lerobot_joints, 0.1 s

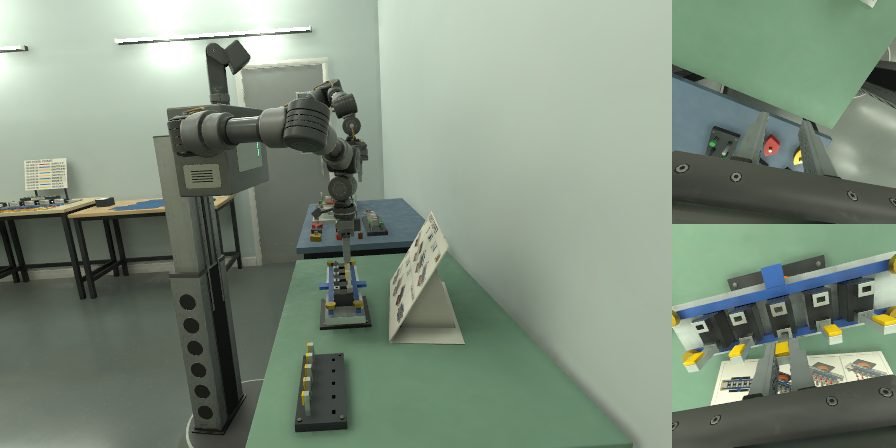R joints 92 23 -115 107 -67 -5 -17, 472 -171 188, 0 0 -100, -18 98 0, 13. L joints 121 38 -119 123 -70 15 -78, 451 269 361, 0 0 -100, -93 -36 0, 36. Torso joints 881. Base. Camera 645 -1278 552, -17 96 -23, 98 16 -6
{"right_j1.pos": 92.4, "right_j2.pos": 22.8, "right_j3.pos": -114.7, "right_j4.pos": 107.3, "right_j5.pos": -66.5, "right_j6.pos": -4.6, "right_j7.pos": -17.2, "right_grip.pos": 12, "left_j1.pos": 121.0, "left_j2.pos": 38.1, "left_j3.pos": -119.1, "left_j4.pos": 122.9, "left_j5.pos": -69.7, "left_j6.pos": 15.3, "left_j7.pos": -77.8, "left_grip.pos": 33, "t1.pos": 880.6, "forward.pos": 0.0, "left.pos": 0.0, "turn_left.pos": 0.0}

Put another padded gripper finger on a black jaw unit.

{"right_j1.pos": 92.1, "right_j2.pos": 22.7, "right_j3.pos": -114.8, "right_j4.pos": 107.0, "right_j5.pos": -66.4, "right_j6.pos": -4.7, "right_j7.pos": -17.4, "right_grip.pos": 0, "left_j1.pos": 121.0, "left_j2.pos": 38.2, "left_j3.pos": -119.1, "left_j4.pos": 122.9, "left_j5.pos": -69.7, "left_j6.pos": 15.3, "left_j7.pos": -77.8, "left_grip.pos": 33, "t1.pos": 880.6, "forward.pos": 0.0, "left.pos": 0.0, "turn_left.pos": 0.0}
